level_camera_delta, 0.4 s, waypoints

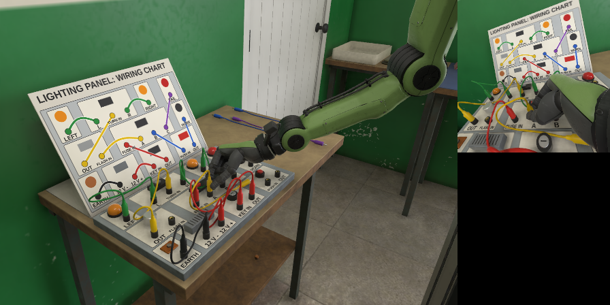R -37 456 711, -56 65 -51, -69 -1 73, 0, tips 16 37 125, 16 57 127, 7 45 63, -10 44 55. Camera 1332, 0 47 88, 100 -1 0

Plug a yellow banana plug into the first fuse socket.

R502500500500500498500t502531486i507466483m500500501r500500500
